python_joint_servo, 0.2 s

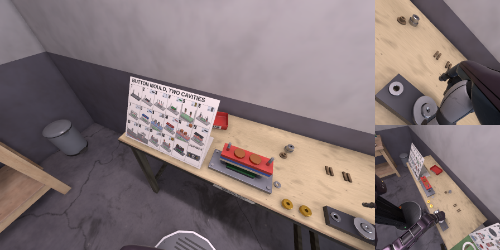R joints 106 94 -124 108 -111 39 -158, 419 -423 79, 0 0 -100, 100 1 0, 60, tips 12 -10 103, 13 87 105, 5 37 64, -9 34 57, -18 32 54. Torso joints 679. Base. Camera 123 31 561, 63 30 -72, 43 -90 0
arm.servo_j([1.853, 1.646, -2.159, 1.886, -1.934, 0.674, -2.751])
arm.gripper.move(0.060)
arm.move_thumb(0.012, -0.010, 0.103)
arm.move_index(0.013, 0.087, 0.105)
arm.move_middle(0.005, 0.037, 0.064)
arm.move_ring(-0.009, 0.034, 0.057)
arm.move_little(-0.018, 0.032, 0.054)
torso.move(0.679)
base.move(0.000, 0.000, 0.000)

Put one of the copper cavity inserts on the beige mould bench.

arm.move_index(0.013, 0.089, 0.104)
arm.move_middle(0.005, 0.036, 0.062)
arm.move_ring(-0.008, 0.034, 0.056)
arm.move_little(-0.018, 0.033, 0.050)
